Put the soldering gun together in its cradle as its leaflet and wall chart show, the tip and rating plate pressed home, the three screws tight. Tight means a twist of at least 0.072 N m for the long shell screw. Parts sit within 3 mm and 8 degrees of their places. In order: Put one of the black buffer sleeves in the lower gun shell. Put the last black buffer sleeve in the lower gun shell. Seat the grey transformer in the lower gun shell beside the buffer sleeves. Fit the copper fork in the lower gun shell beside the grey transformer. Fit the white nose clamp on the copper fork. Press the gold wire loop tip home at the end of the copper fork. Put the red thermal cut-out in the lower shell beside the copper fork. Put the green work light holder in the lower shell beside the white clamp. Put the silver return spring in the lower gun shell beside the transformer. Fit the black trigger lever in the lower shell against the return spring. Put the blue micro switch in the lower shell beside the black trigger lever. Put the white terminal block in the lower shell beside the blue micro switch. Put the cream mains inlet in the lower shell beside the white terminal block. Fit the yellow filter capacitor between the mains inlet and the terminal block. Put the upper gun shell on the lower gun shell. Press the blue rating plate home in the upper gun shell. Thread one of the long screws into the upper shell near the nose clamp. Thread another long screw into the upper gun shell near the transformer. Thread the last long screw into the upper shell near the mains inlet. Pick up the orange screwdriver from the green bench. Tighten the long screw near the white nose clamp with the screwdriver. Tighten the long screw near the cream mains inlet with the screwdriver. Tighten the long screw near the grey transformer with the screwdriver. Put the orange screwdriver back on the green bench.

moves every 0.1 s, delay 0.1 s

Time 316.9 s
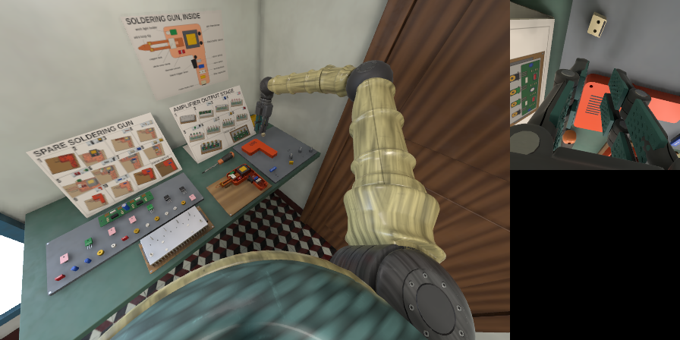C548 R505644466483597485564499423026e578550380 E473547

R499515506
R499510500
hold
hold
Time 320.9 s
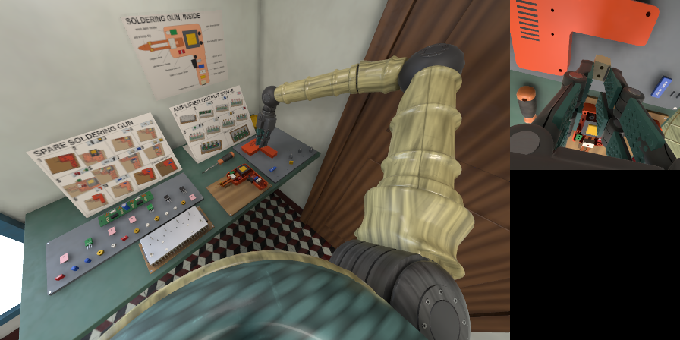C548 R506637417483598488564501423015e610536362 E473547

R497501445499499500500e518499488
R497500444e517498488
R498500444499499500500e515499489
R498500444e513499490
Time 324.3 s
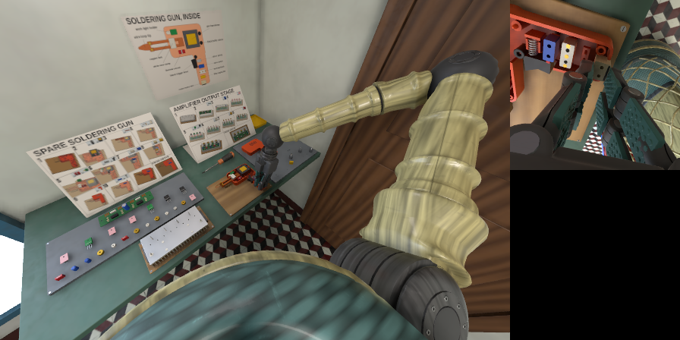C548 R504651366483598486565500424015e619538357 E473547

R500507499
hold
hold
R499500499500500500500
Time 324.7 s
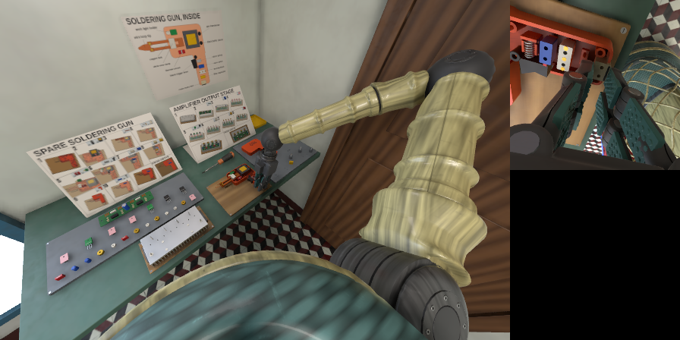C548 R504653366484598485565500424015e618538358 E473547

R499499499
hold
hold
R500500500500500500514
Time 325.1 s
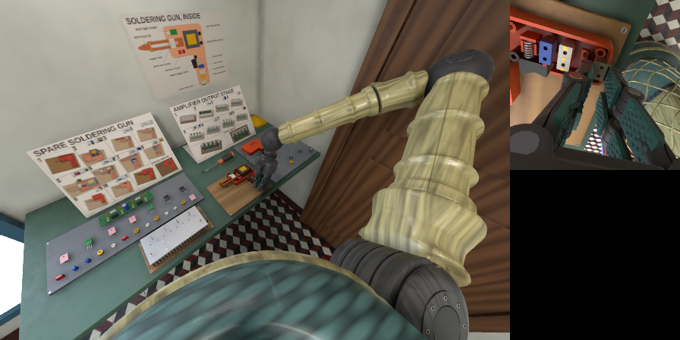C548 R504652366484598485565500424015e618538358 E473547

R500500500500500500506
hold
hold
hold
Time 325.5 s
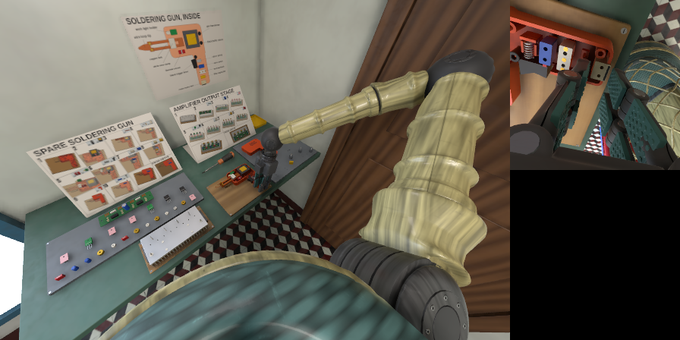C548 R504653366484598485565500424021e618538358 E473547

hold
R499491500
R501481501500499500509
R511476508501494499500
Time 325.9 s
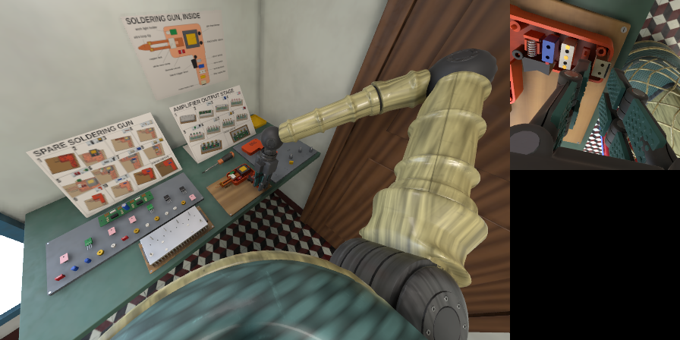C548 R505649366484598485566500425023e619537356 E473547

R521477519503488497500e520501486
R532485529504483496500
R540495535504479496500
R543499538505477496500
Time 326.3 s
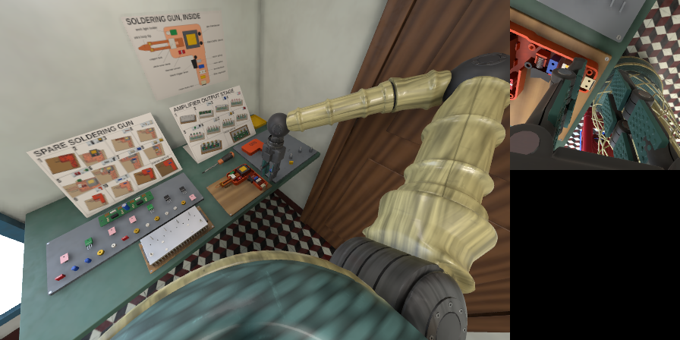C548 R518642378491599487582500443030e629540350 E473547

R543500538506476496500e520515487
R543502538507476496500e521518486
R543504537507478497500
R538507533506481497500
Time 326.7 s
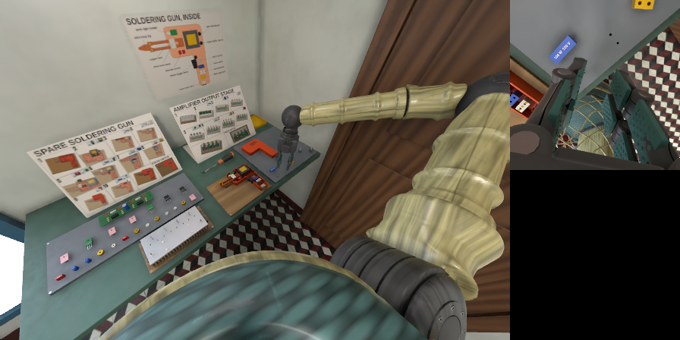C548 R537643395497600495597501474030e638547343 E473547

R529510526505484498500
R516513515504491499500
R505513505502497499500
R500508500
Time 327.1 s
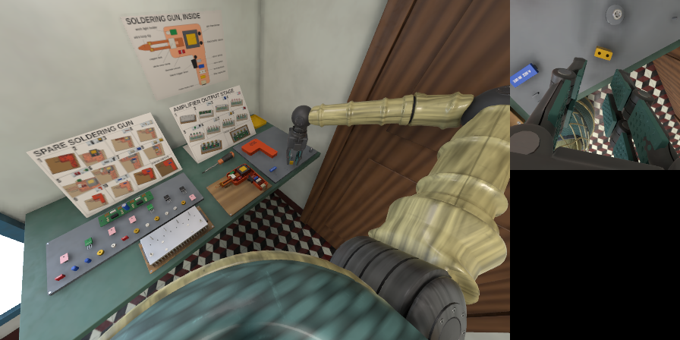C548 R545648402499600499599501489030e641551341 E473547

hold
R500500499
hold
hold
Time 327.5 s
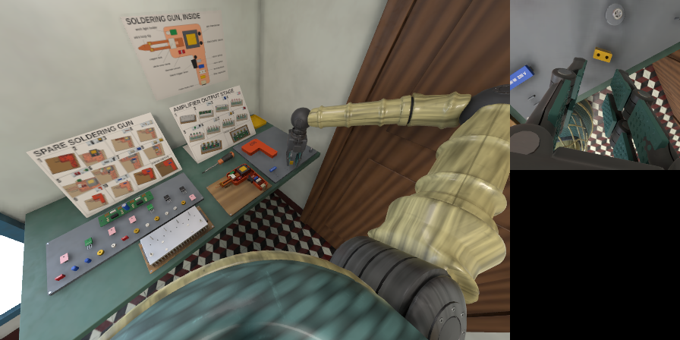C548 R545649402500600500599500489030e641551341 E473547

hold
R500503504
R500507508
R500509507
R500509504e497502504
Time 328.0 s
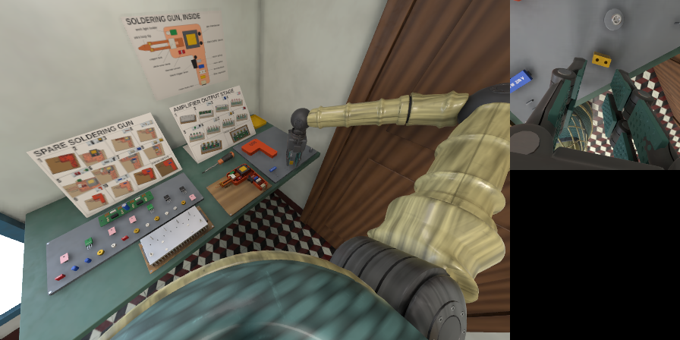C548 R545651404500600499599500489030e639550343 E473547

R500508501e498503503
R500507500e497502503
R500504499e499501501
R500501499e500501500
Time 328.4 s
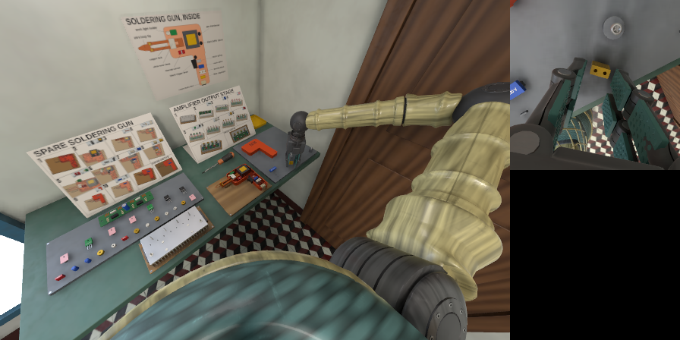C548 R545655405500600499599500489030e638551344 E473547

Re500501500
R499500499500499500484
hold
hold
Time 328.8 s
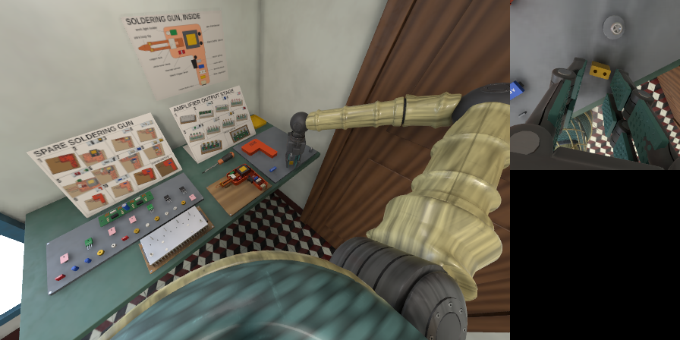C548 R545655405500600499599500490020e638551344 E473547

R500499500
hold
R499500500500500500493
R499500499500500500504
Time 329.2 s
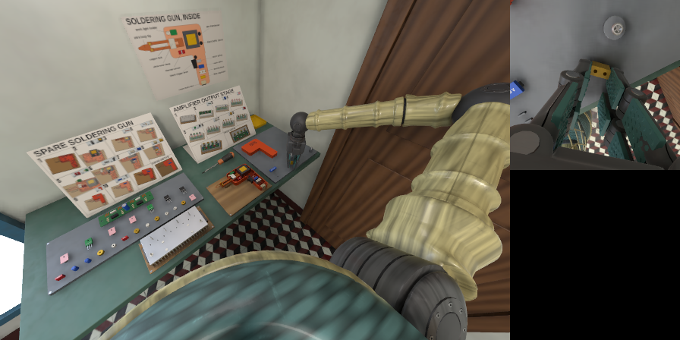C548 R545655405500600499599500490020e638551344 E473547

hold
hold
R500499500
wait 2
R499491499
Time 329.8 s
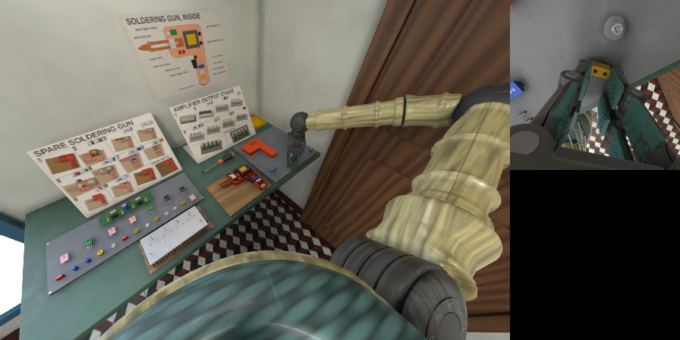C548 R545655405500600499599500490020e638551344 E473547

R499480499
R495469495500497499500
R488465488500493499500e503493495
R476473478500486499500e495490502
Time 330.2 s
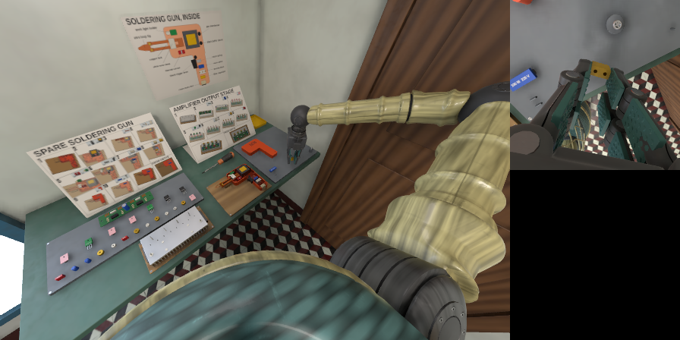C548 R543643402500600500600500495020e640549342 E473547

R466486469500480500500e486485509
R462495466499477500500e482482513
R461498465499477500500e478483516
R461499464499476500500e476482517
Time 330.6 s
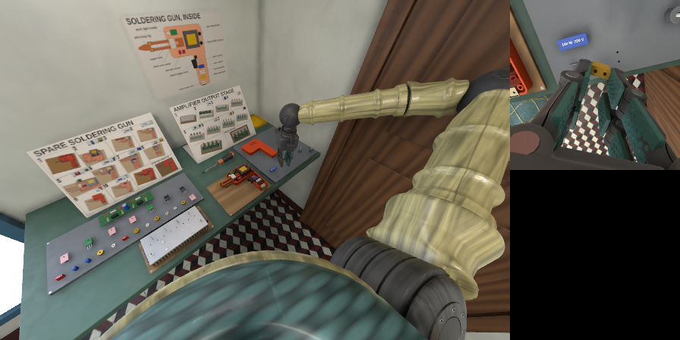C548 R528639388501600500596499527020e632541347 E473547

R461501465499476501500e473483518
R461504466499477501500e468484520
R464508468500478501500e467486520
R473516476500484501500e472494518
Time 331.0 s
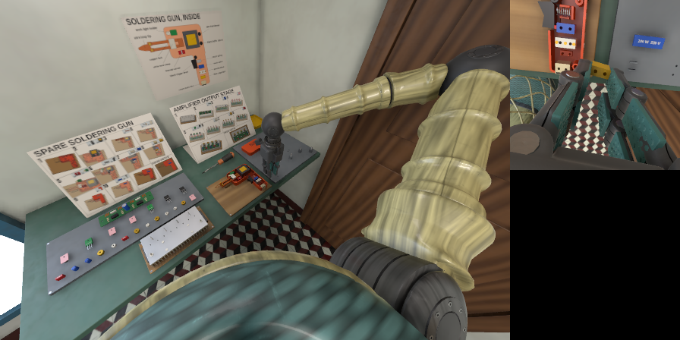C548 R511641373501600500581499559020e618534356 E473547

R483522485499490501500e479502515
R493521494499495501500
R498516499
R499508499
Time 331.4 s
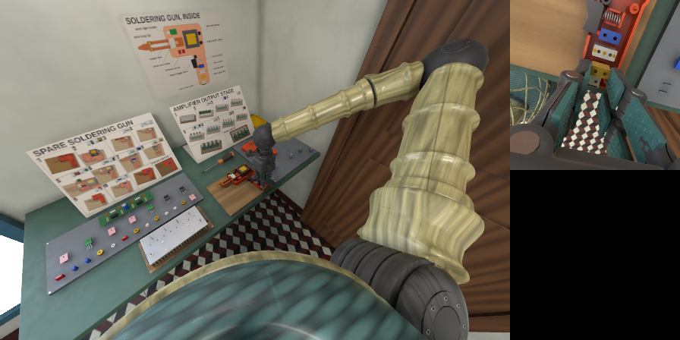C548 R507649369501600499575500566020e612534360 E473547

hold
hold
hold
hold
R501500500501500501500
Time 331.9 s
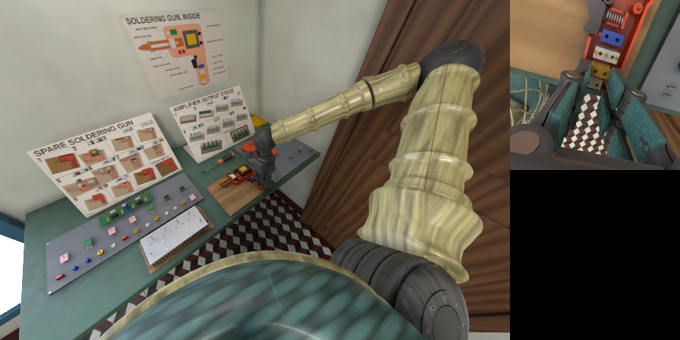C548 R507650369501600500575500566020e611535361 E473547

R502500499501499501500
R501502499
R500504499
R499505499
